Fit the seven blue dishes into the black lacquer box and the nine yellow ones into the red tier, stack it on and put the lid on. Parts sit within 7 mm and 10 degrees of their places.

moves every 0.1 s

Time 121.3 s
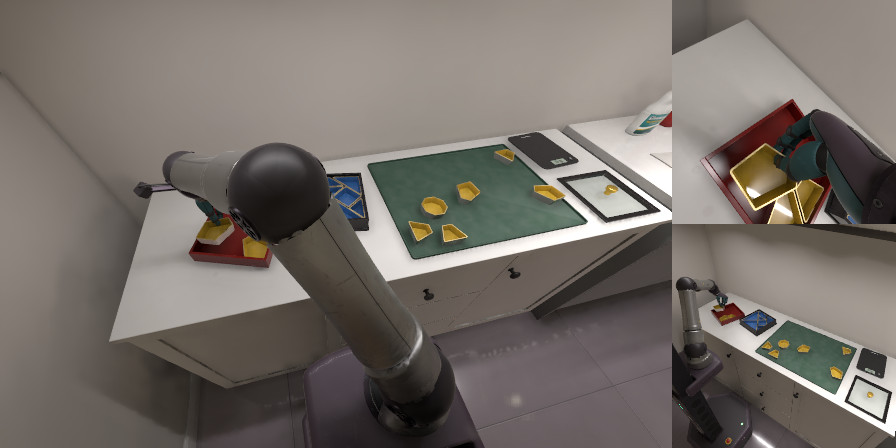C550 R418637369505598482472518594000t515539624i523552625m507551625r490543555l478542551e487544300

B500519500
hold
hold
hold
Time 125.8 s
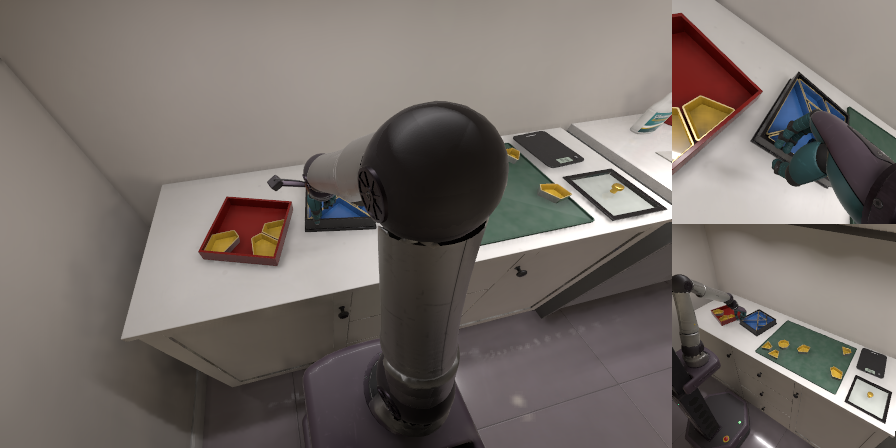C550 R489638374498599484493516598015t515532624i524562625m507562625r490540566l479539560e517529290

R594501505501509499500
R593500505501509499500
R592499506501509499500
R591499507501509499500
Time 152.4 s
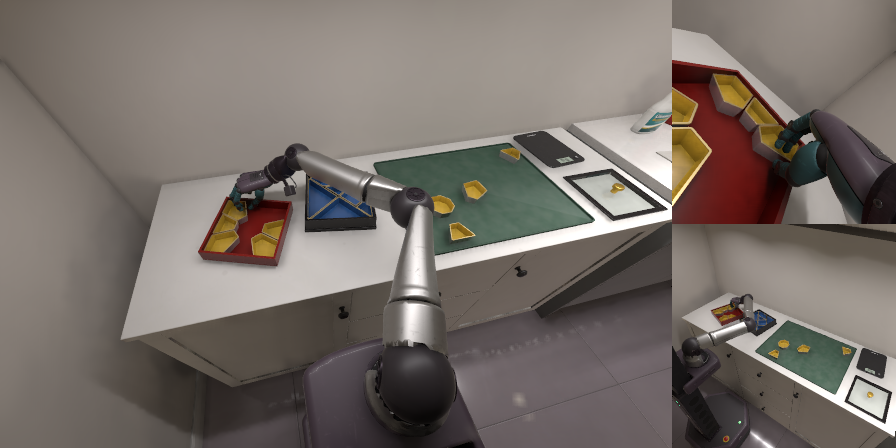C550 R428650394462592495411462475015t515532624i524561625m507562625r490540560l478540554e544611357

R501492499500502500500r500500503
R501479500500504499500r500500502l501500504
R510468503500511498500r500500502l500500502
R525462509500519496500r500500502l500500502
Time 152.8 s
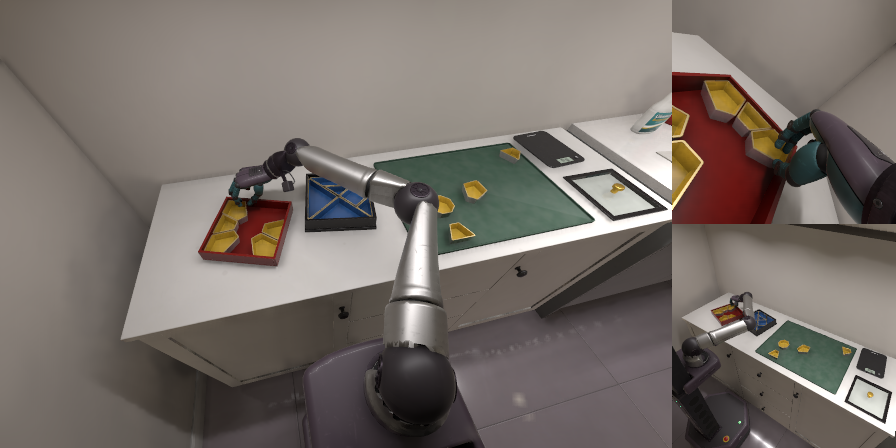C550 R429644395463593498409464481015t515532624i524561625m507562625r490541563l479539559e545607356

R544467515500529494500r500500502
R562477522500536493500r500500502e552439471
R574488526499540492500r500500502
R579495528498542492500
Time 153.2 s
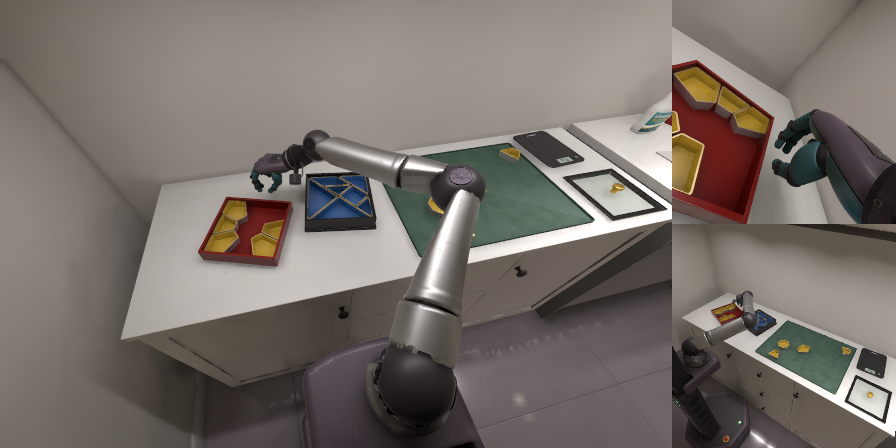C550 R448637403473596510406471517015t515532624i524561625m507562625r490540565l478539560e560588349

R581498529497543492500
R582501529496544493500
R583502530495544493500
R583501530494544494500
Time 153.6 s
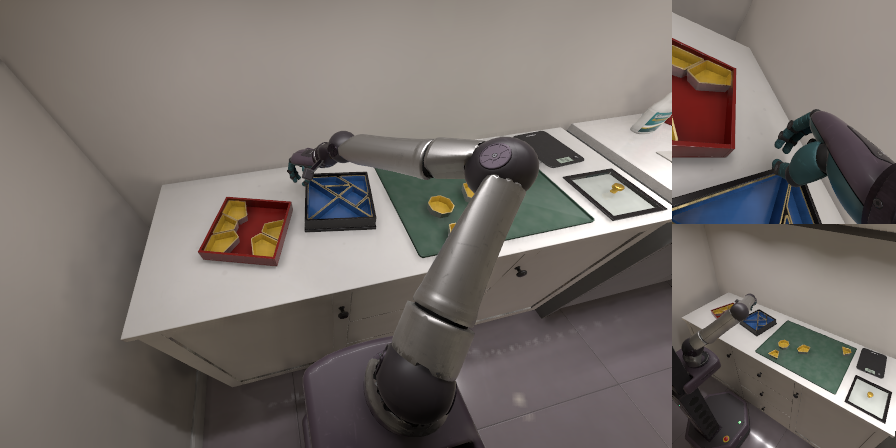C550 R474638413487598515422480560015t515532624i524561625m507561625r490540566l478539560e564564335

R584499530493544494500
R587496532493544495500e466458473
R588496533493544496500
R586497535492544497500
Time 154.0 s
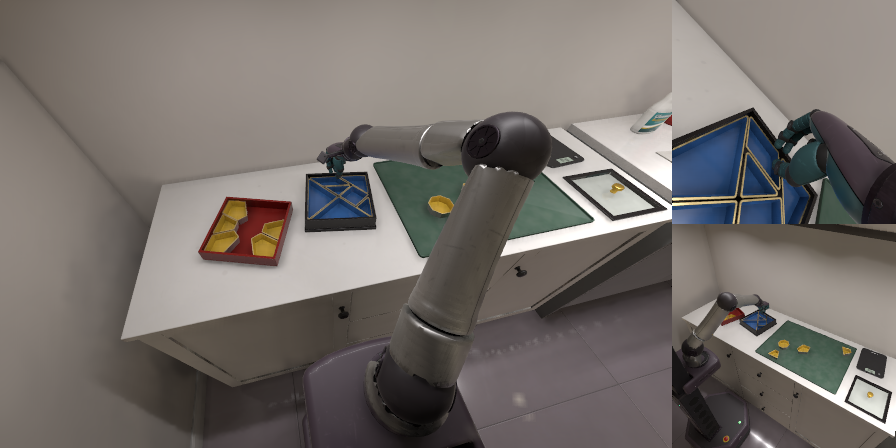C550 R502638423498599510459490591014t515532624i524561625m507561625r490540566l478539560e554549325

R584499534492544498500
R584500533491544498500
R584501531491544499500
R584502531491544500500e490519523
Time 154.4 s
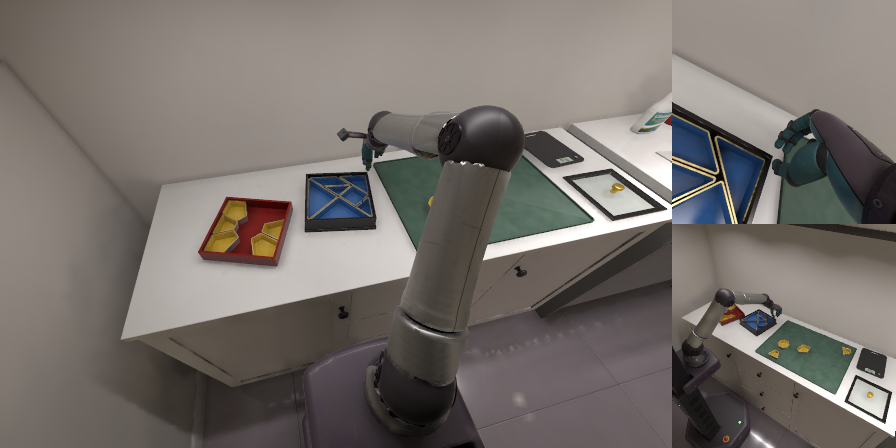C550 R529638434501600500506500600014t515532624i524561625m507561625r490540566l478539560e546548327

R582504531492543501500
R581507530492543502500
R577509529492542503500
R572510527493539504500
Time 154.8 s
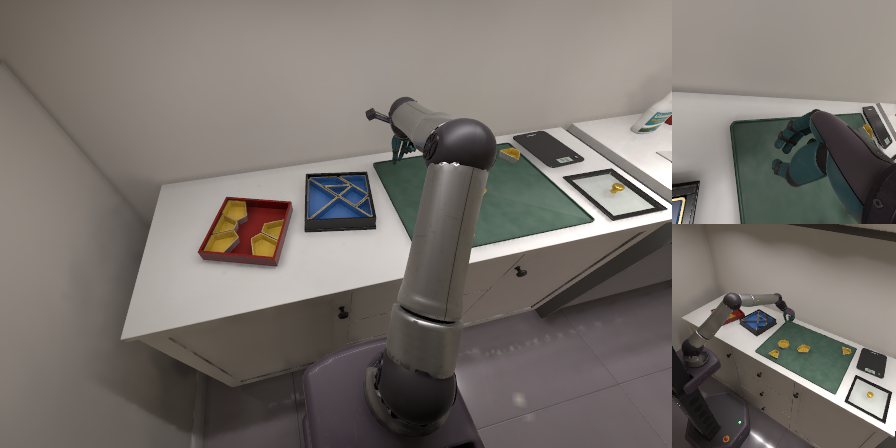C550 R554640444496600492550509586014t515532624i524561625m507561625r490540566l478539560e546558336

R563508523494534504500
R555506520496529504500
R542504514497521503500
R525502507
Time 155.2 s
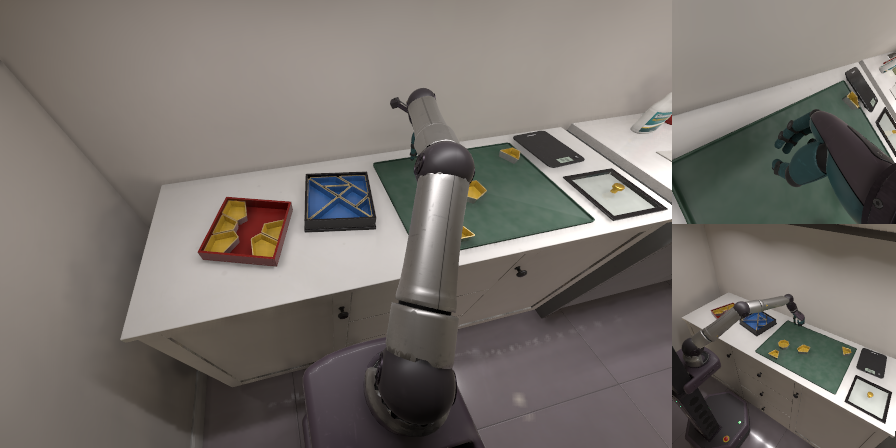C550 R571642450488599489573516566014t515532624i524561625m507561625r490540566l478539560e548574346

R512501502499506500500
hold
hold
hold
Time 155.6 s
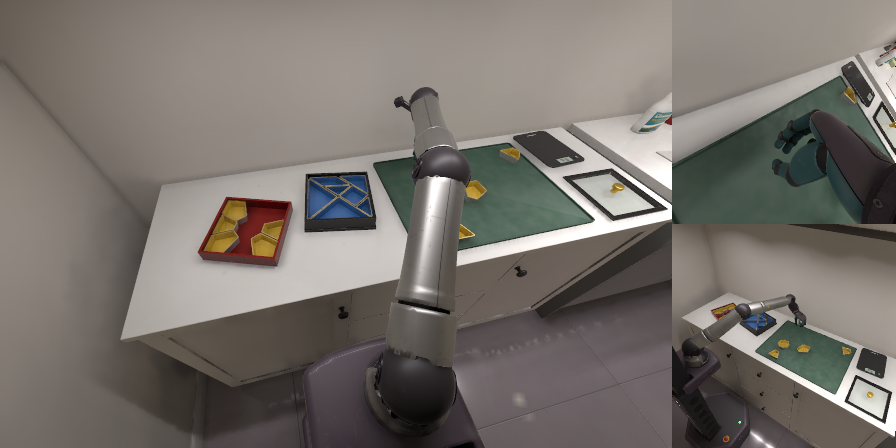C550 R573642451488599489575516564014t515532624i524561625m507561625r490540566l478539560e548578348

hold
B500498500
B500491500
B500481500
B500471499
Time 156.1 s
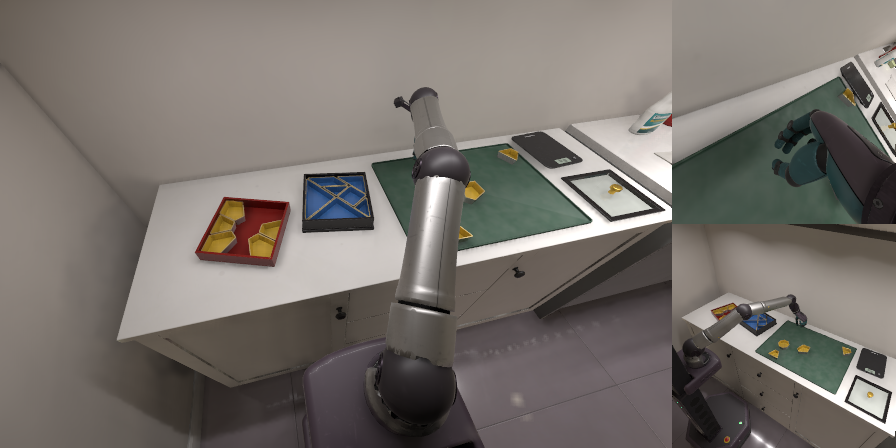C550 R573642451489599489575516564014t515532624i524561625m507561625r490540566l478539560e549578349

B500462499
B500454499
B500448499
B500442498
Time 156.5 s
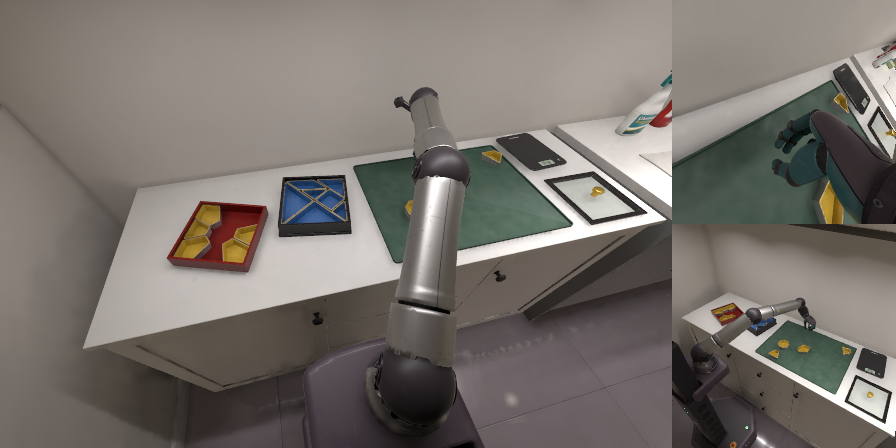C550 R573642451488599489575516564014t515532624i524561625m507561625r490540566l478539560e548578348

B500437498
B501433499
B501431499
B500431499
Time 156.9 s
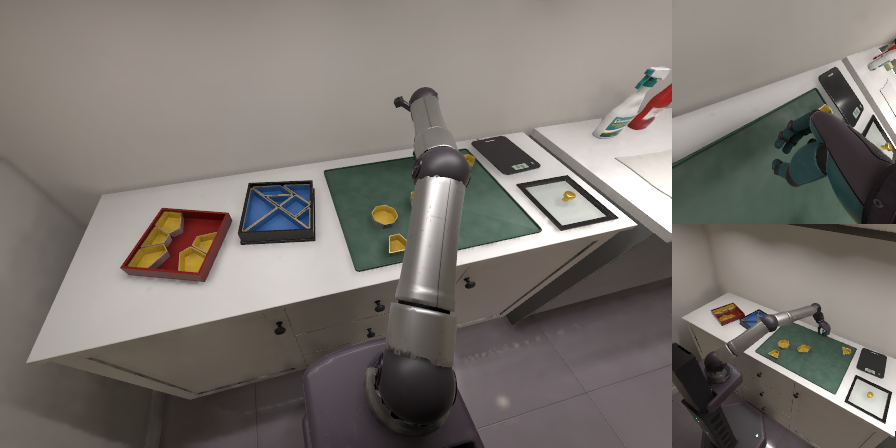C550 R573642451488599489575516564014t515532624i524561625m507561625r490540566l478539560e548578348

B500432498
R499498498 B500434498
B500438498
B500443499
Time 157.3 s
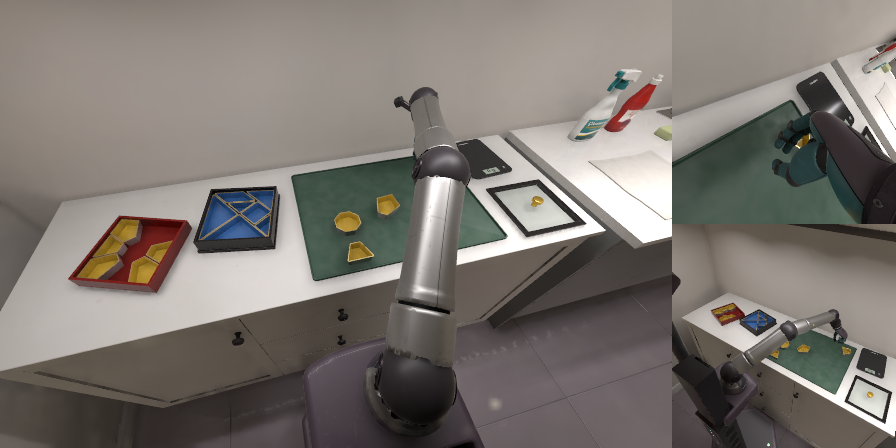C550 R572642451488599489575516564014t515532624i524561625m507561625r490540566l478539560e548578348

B500449499
B500456499
B500464499
B500473500
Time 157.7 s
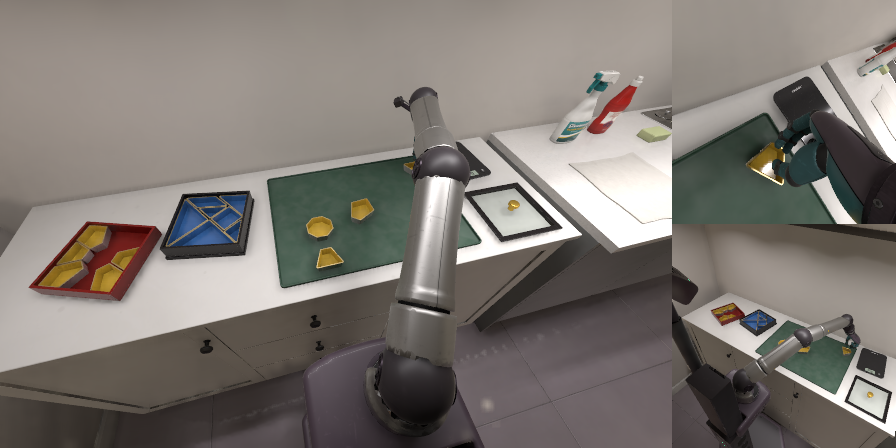C550 R572642451488599489575516564014t515532624i524561625m507561625r490540566l478539560e547578348

B500483500
hold
hold
hold
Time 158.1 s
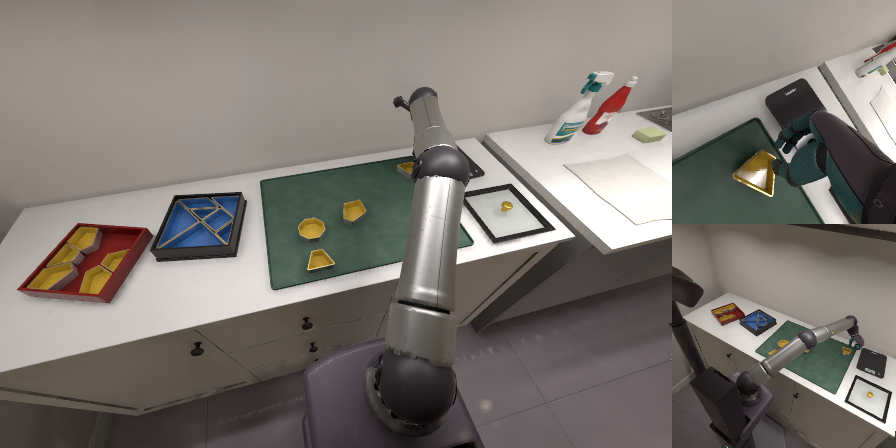C550 R572642451488599489575516564014t515532624i524561625m507561625r490540566l478539560e548578348

hold
hold
hold
hold
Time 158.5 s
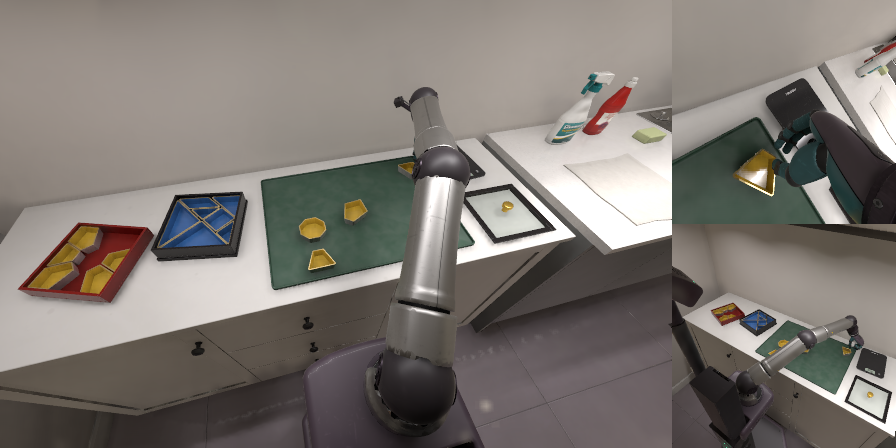C550 R573642451488599489575516564014t515532624i524561625m507561625r490540566l478539560e548578348

R499507500
R498515502501499500500
R498522502
R498524501501499501500
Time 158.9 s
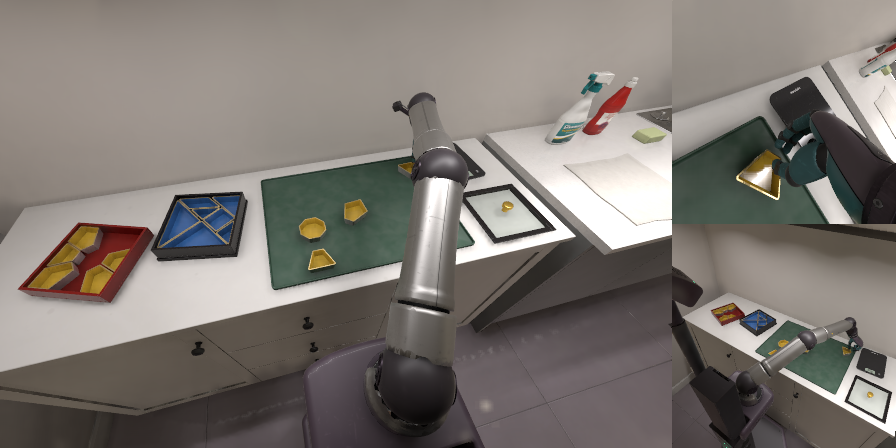C550 R572647451488599490575516565014t515532624i524561625m507561625r490540566l478539560e548580349

R499522500
R499520499
R499513499500500500500
hold
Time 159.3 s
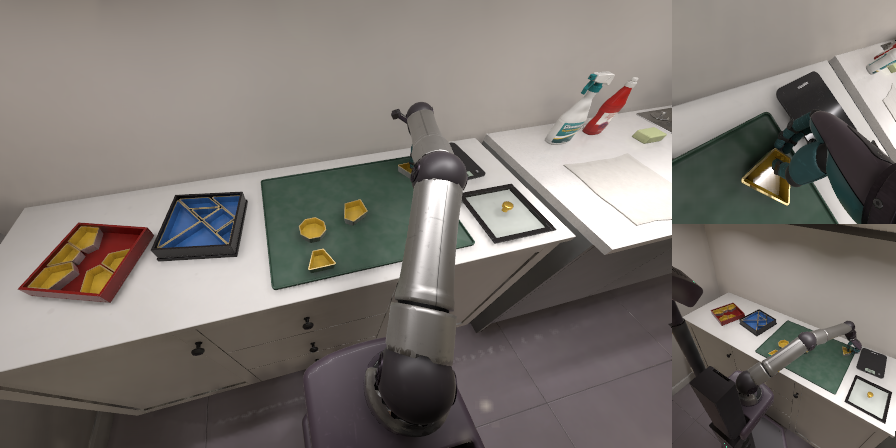C550 R572653452487599490574516565014t515532624i524561625m507561625r490540566l478539560e548582350

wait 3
R500499499
Rt500504501i500497501m500495500
hold
Rt500505500i500496500m500494500
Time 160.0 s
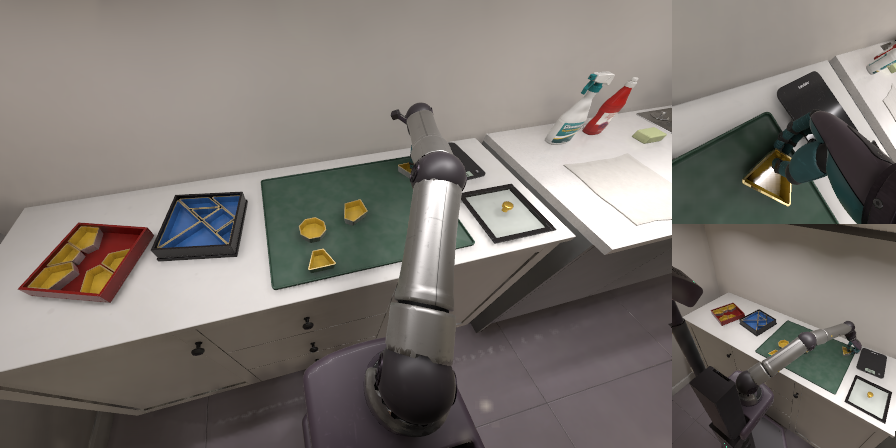C550 R572653452488599490575516565010t515534625i524559626m507558626r490540566l478539560e548582350

Rt500506500i500493500m500494500
Rt500506500m500494500
Rt500505500i499494500
R500498499t500505498i499497498m499497498
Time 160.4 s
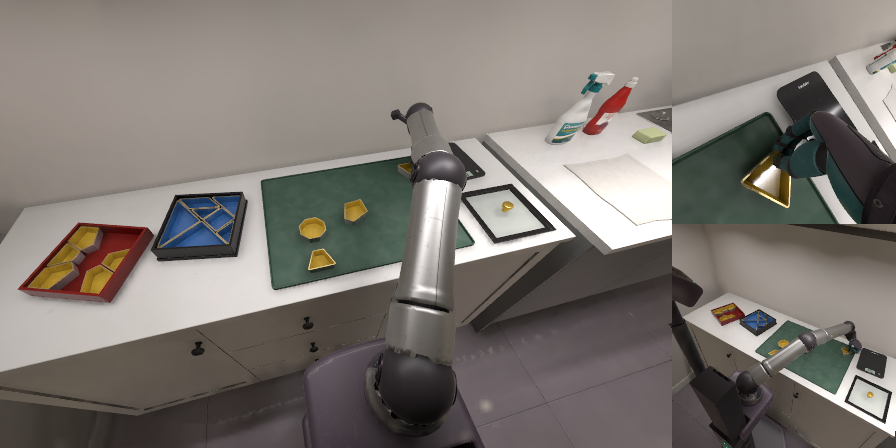C550 R572653452488599490575516565000t515538625i524554626m507553626r490540566l478539560e548582350

R500489498t501514494i498494497m499494496r500500498l500500498
R499477497500499500500t502522490i497491495m499490494r500500497l501500497
R493460495500498500500t503523489i497489495m499489494
R483450491500496500500t503522490r500500497l501501497
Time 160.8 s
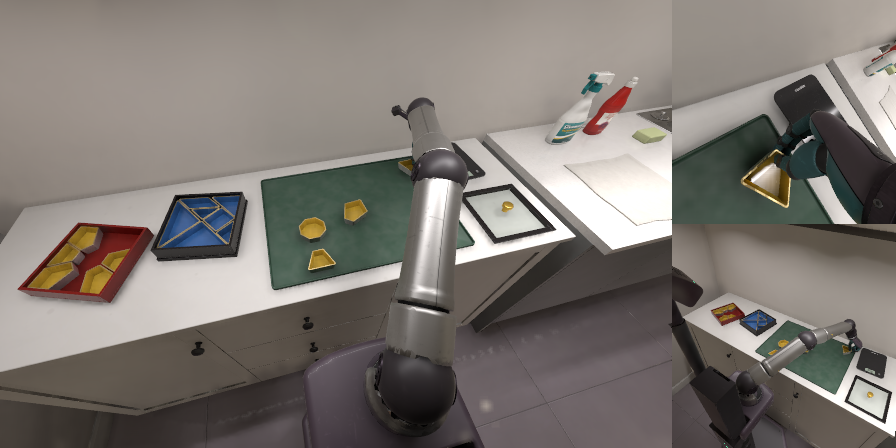C550 R571648451488599489574516565000t515540624i523553625m507553625r490540563l479539557e548580349

R463454481500494500500i498489496r500500497
R445465470500492500500l501500498
R432480459500491500500t502522491r500500497l500500498
R427490454500490500500e477445462
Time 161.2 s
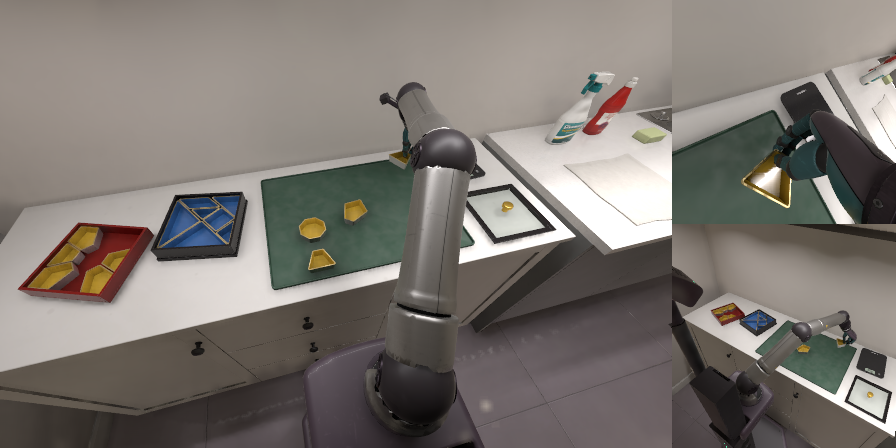C550 R557636444489599489569516571000t515540624i524553625m507552625r490540560l479540555e543563341

R425496451500490500500r500501497l500500498
R424498452499490500500
R421498452499490500500r500501498l500501498
R420498453499490501500
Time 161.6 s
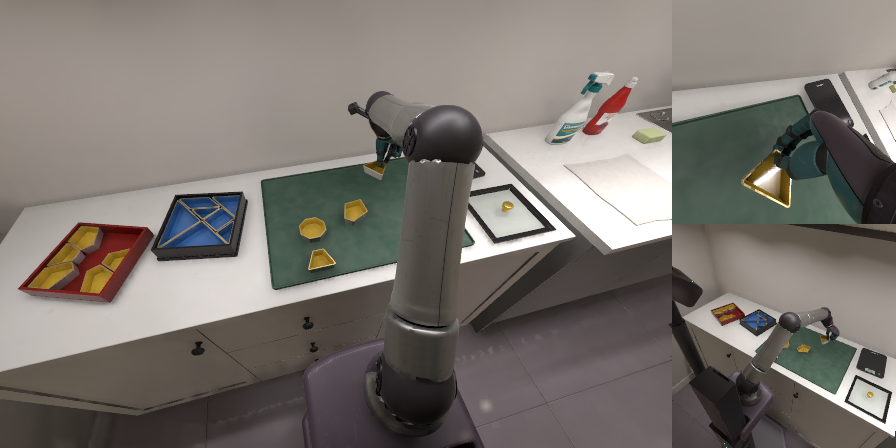C550 R533635429490599488561516578000t515540624i524553625m507552625r490541557l479540552e534549329

R419499454500490501500
R419500455500490501500r499501499l500501499e476481475
R420500454500490500500e477485478
R422500454499490500500
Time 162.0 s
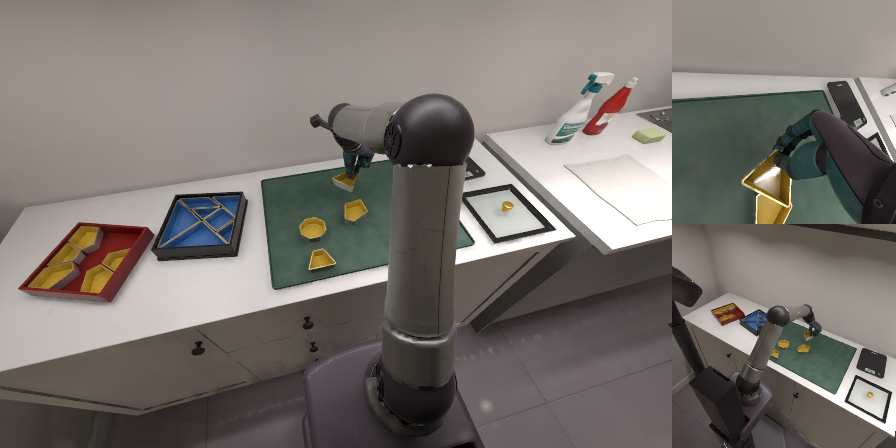C550 R508635415491599487552516584000t515540624i524553625m507552625r490542556l478541551e526542320

R423499454499490500500
R423499454499490500500
R424500456500490500500
R425501457500491500500
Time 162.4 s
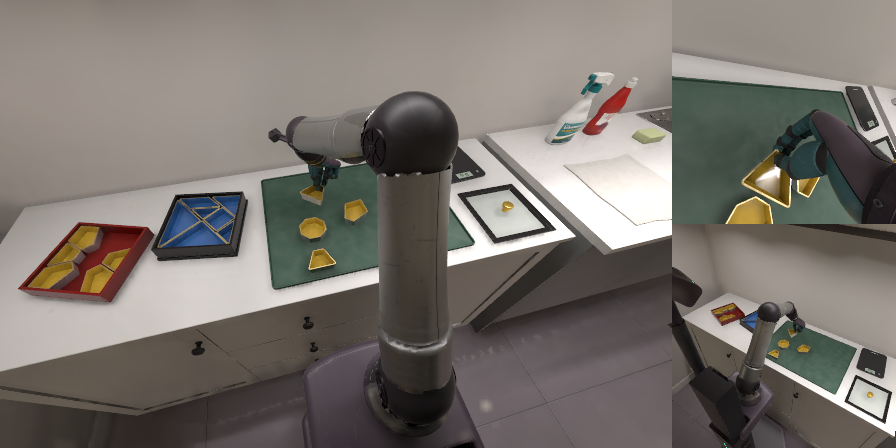C550 R483635401493599486542516589000t515540624i524553625m507552625r490542556l478541551e519539314

R426501458500491501500
R425499457499490501500e477502495
R424499457499490501500e476504497
R422499458499490500500e473507500
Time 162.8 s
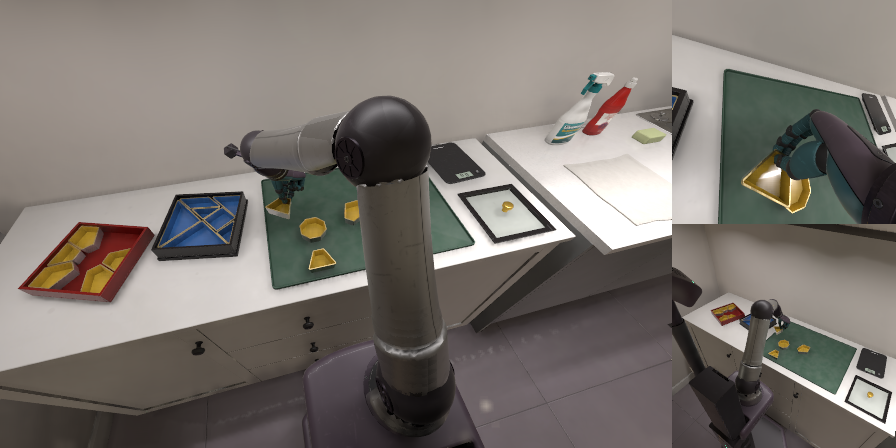C550 R459635387494599485533516593000t515540624i524553625m507552625r490542556l478541551e511539312

R423500457500490500500e469509500
R425501457500490500500e468511499
R425501456500490501500e466513498
R425500456500490501500e463516499
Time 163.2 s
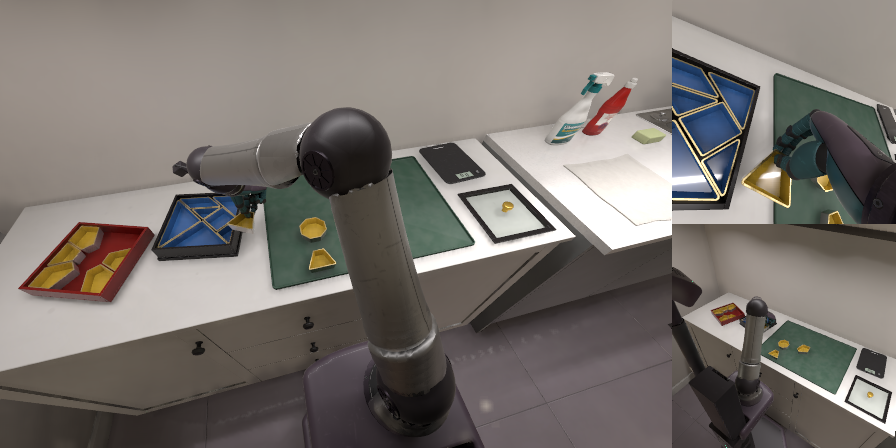C550 R435636374496599484522516596000t515540624i524553625m507552625r490542556l478541551e501542312

R423500457500491501500e460519499
R426500459500491501500e459522499
R436500464500492500500e462521498
R450499470500494500500e470518497
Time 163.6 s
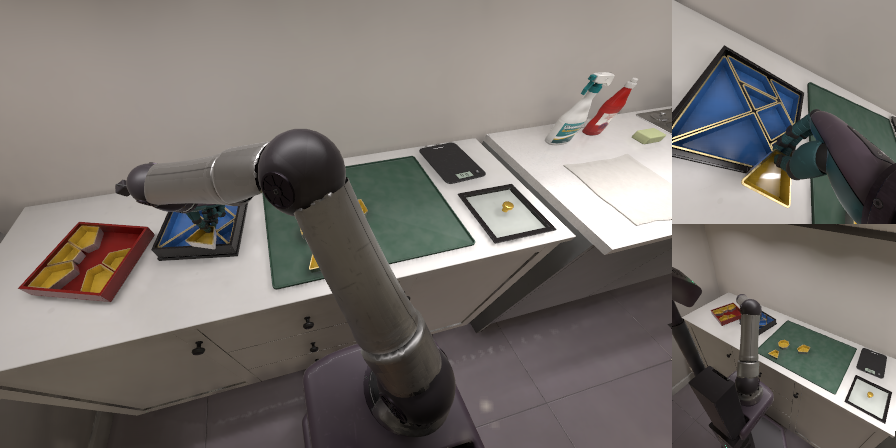C550 R412636361498599484513516598000t515540624i524553625m507552625r490542556l478541551e489548311

R469498480500496501500
R485499489500498501500
hold
hold
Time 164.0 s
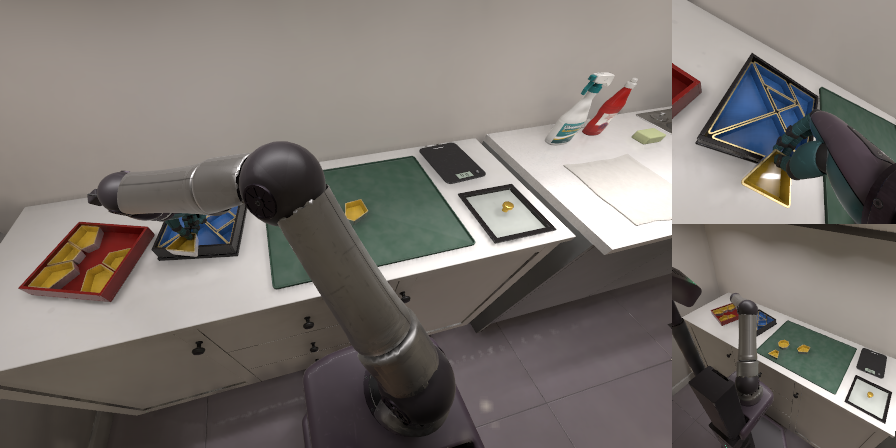C550 R404636356498599484509516598000t515540624i524553625m507552625r490542556l478541551e485551310

hold
hold
R501499499 B500501500
Ri498491496r500501500 B500506500
B500515500
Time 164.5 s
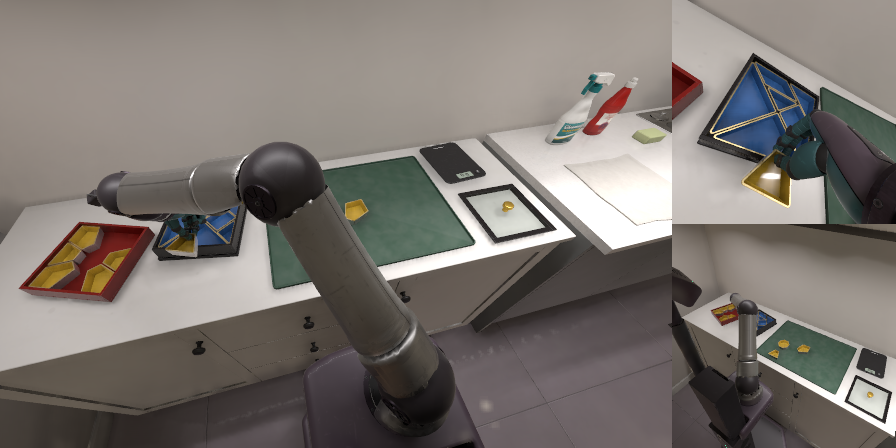C550 R403636356498599484509517598000t515540624i524553625m507552625r490542556l478541551e484551310

B500526500
B500537499
B501546499
B501553499
